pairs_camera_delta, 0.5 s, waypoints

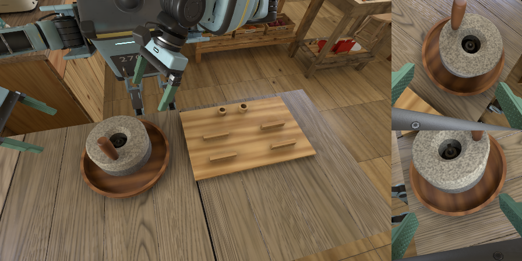R -398 -4 489, 57 38 73, 13 83 -54, 110. L -117 -98 474, -44 74 50, -64 -65 40, 110. Base. Camera 634, 3 -54 -84

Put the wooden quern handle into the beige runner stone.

R: position x=+0 y=+0 z=+0 | L: position x=+39 y=-34 z=+20 rotation rx=+0.5 ry=+1.0 rz=+1.3 | base forward=-1 left=+0 turn_left=+0.0
